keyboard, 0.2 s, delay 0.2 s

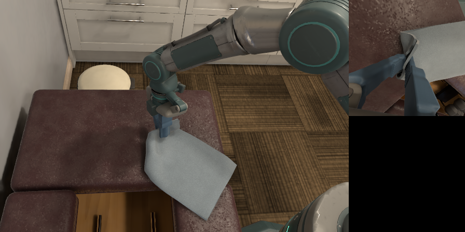R 51 744 513, 10 99 -14, 51 -17 -85, 5. Camera 786, 9 79 61, 99 -11 0

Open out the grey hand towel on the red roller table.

> d15 w33 e7 x5
